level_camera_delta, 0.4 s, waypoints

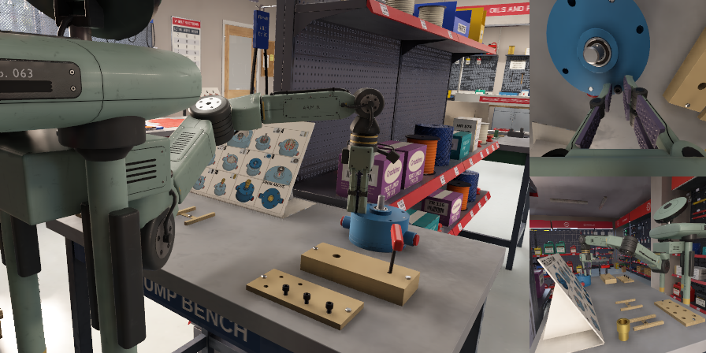R 239 300 971, 0 100 0, -33 0 -94, 18. Base. Camera 399, 1 24 97, 100 -3 0

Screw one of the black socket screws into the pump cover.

R500500500500500500482
